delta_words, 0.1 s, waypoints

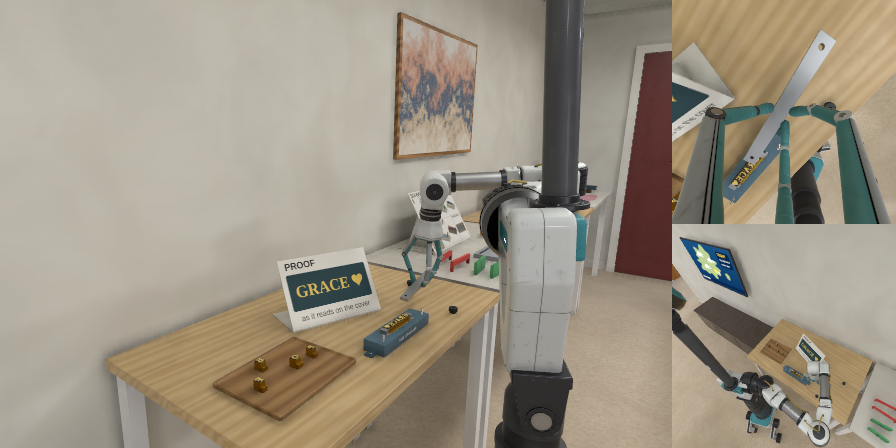R 261 446 1256, -4 99 14, 86 11 -50, 22, tips 0 -24 199, 12 9 197, -12 9 198. Base. Camera 544, 0 21 98, 100 0 0

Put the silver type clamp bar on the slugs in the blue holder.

R left 25 near 83 tipnear 6 cw 4 tipright 2 close 14t500511497i499493498m501492498 B500500500
